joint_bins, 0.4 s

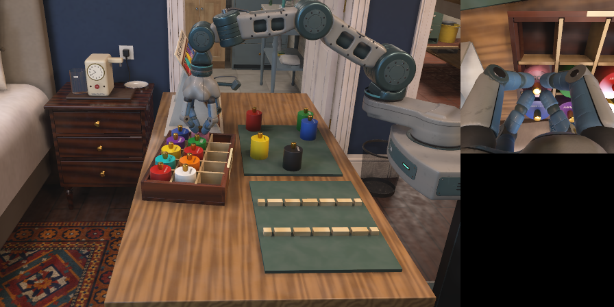R joints 43 -44 54 54 5 72 -41, 702 -119 85, 2 -3 -100, 80 61 0, 18, tips 0 -19 155, 19 0 155, 0 18 154, -19 0 154. Torso joints 598. Base. Camera 684 1111 585, -5 -90 -43, -100 4 2

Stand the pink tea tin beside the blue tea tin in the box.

128 128 127 128 128 129 128 52 128 122 130 133 128 130 128 134 130 122 128 130 128 128 128 128
